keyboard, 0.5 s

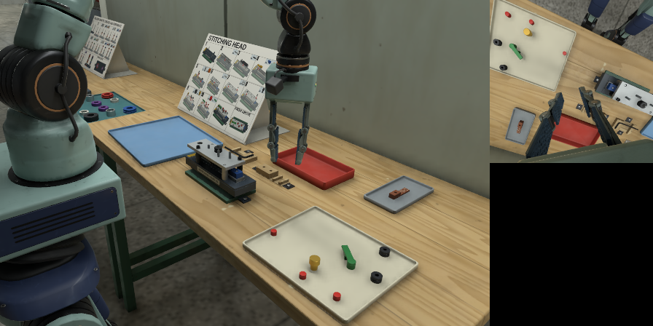R 93 375 807, 0 100 0, -97 0 24, 40. Base. Camera 522, 0 45 90, 100 -1 0

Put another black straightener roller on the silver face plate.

> d92 f6 s80 e16
